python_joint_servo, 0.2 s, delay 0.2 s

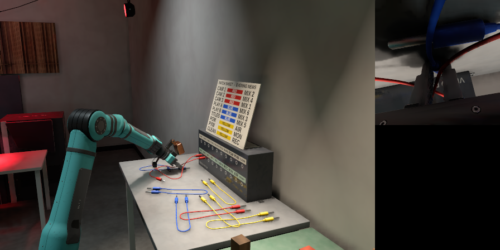R joints -60 20 97 -55 42 84, 602 687 16, 72 15 -68, -20 98 0, 14. Camera 390 -941 604, 15 97 -20, 99 -15 -1
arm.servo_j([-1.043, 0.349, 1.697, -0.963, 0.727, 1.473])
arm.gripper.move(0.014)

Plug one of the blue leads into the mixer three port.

arm.servo_j([-1.058, 0.327, 1.706, -0.954, 0.745, 1.470])
arm.gripper.move(0.000)
